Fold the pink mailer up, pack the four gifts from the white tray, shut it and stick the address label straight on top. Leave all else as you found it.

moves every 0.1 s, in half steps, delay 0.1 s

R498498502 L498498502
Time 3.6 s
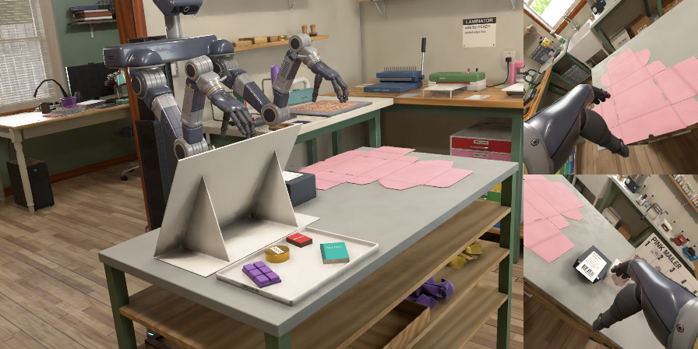C515 R470579667500600500582500443096t515488623i521606624m504606625r487607622l472604602e426595706 L550571758500600500418500557096t515512623i521394624m504394625r487393622l472396602e500586798

B503502498
B510509494
B520518488
B529525483
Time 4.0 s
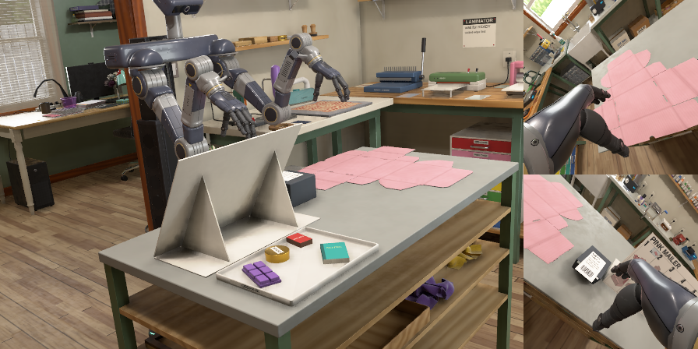C515 R471578666500600501582500442096t515488623i521606624m504606625r487607622l472604602e428595706 L552570756501600500419501558096t515512623i521394624m504394625r487393622l472396602e503586797

B537531479
B543536476
B546539473
B546539473
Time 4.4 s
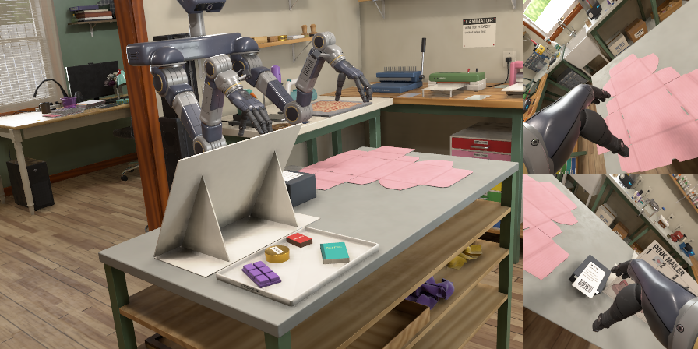C515 R486579664500600500577501437096t515488623i521606624m504606625r487607622l472604602e443595707 L573571748500600500423500563096t515512623i521394624m504394625r487393622l472396602e523586793

B545538474
B541535476
B535530479
B528523484
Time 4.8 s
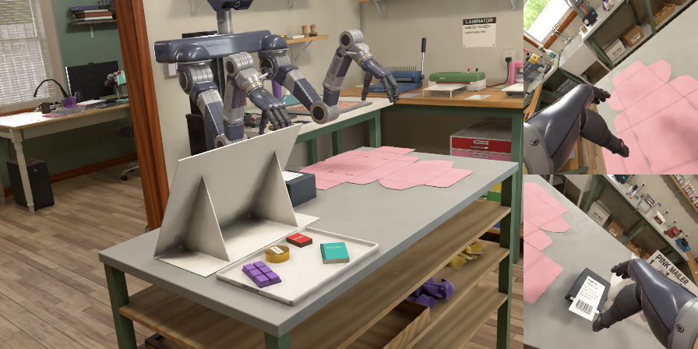C515 R501579660500600500572501431096t515488623i521606624m504606625r487607622l472604602e461595706 L594571737500600500428500569096t515512623i521394624m504394625r487393622l472396602e548586785

B519516489
B509508494
hold
hold
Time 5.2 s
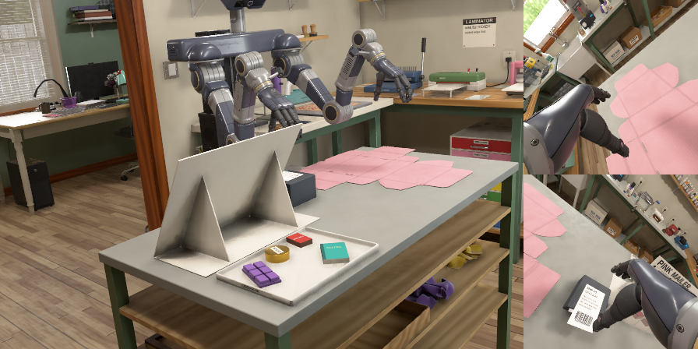C515 R506579658500600500570501429096t515488623i521606624m504606625r487607622l472604602e469595705 L601571733500600500430500571096t515512623i521394624m504394625r487393622l472396602e559586781

hold
hold
hold
hold
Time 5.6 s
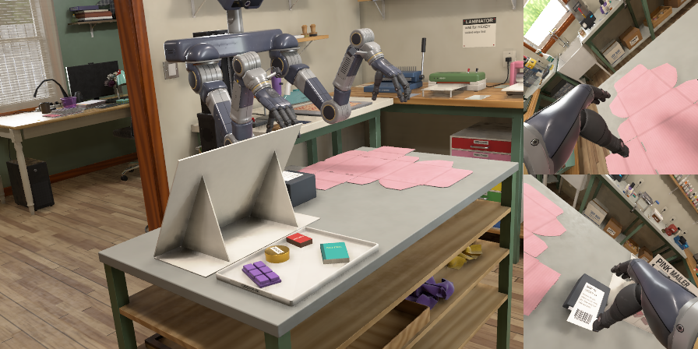C515 R505579658500600501570500429096t515488623i521606624m504606625r487607622l472604602e469595705 L600571733500600500430500571096t515512623i521394624m504394625r487393622l472396602e559586781

hold
hold
hold
hold
